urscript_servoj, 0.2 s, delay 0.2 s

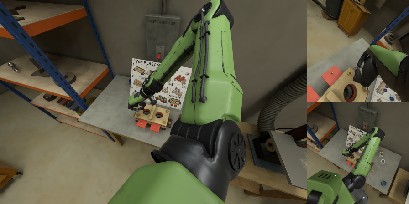R joints -45 122 126 -9 91, 408 -258 128, -1 0 -100, 77 64 -1, 1, tips 17 34 107, 19 57 108, 7 44 68, -10 41 60. Torso joints 763. Base. Head -49 52. Camera 100 -57 652, 41 -47 -78, -75 -66 0
servoj([-0.7901, 2.1309, 2.2016, -0.1600, 1.5919])
rq_move(252)
set_thumb([0.017, 0.034, 0.107])
set_index([0.019, 0.057, 0.108])
set_middle([0.007, 0.044, 0.068])
set_ring([-0.010, 0.041, 0.060])
set_torso([0.763])
set_base([0.000, 0.000, 0.0000])
set_head([-0.8495, 0.9004])

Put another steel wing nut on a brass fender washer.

servoj([-0.7782, 2.1370, 2.2055, -0.1572, 1.6013])
rq_move(255)
set_thumb([0.017, 0.037, 0.105])
set_index([0.019, 0.054, 0.107])
set_middle([0.007, 0.044, 0.067])
set_ring([-0.010, 0.041, 0.061])
set_torso([0.723])
set_base([0.000, 0.000, -0.0001])
